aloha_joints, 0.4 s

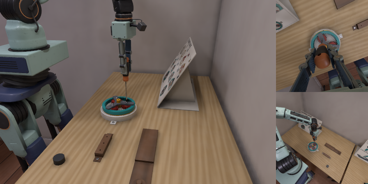R joints -70 56 -79 126 66 63 143, 403 63 215, 1 1 -100, -17 -99 -1, 31. Torso joints 450. Base. Camera 600 -701 466, -17 89 -42, 98 19 -1
[-1.227, 0.971, -1.386, 2.207, 1.157, 1.097, 2.492, 0.23, 0.450, 0.000, 0.000, 0.000]

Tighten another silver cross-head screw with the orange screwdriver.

[-1.238, 0.981, -1.403, 2.207, 1.155, 1.114, 2.493, 0.15, 0.450, 0.000, 0.000, 0.000]
